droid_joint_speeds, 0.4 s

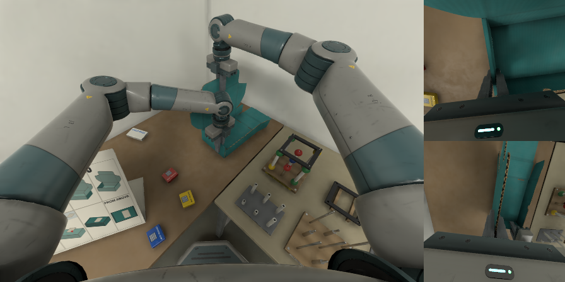R joints 94 11 -89 59 -87 95 -83, 745 -65 213, -2 -2 -100, -76 -65 3, 3. L joints 86 8 -103 90 -95 76 -56, 574 -53 37, 0 0 -100, 65 -76 0, 11. Torso joints 753. Base. Head -2 50. Camera 132 -2 624, 64 -2 -77, -4 -100 0

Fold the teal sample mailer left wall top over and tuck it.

[0.00, 0.00, 0.00, 0.00, 0.00, 0.00, 0.00, 1.00, 0.00, 0.00, 0.00, 0.00, 0.00, 0.00, -0.01, 0.95, 0.000, 0.000, 0.000, 0.000, 0.00, 0.00]
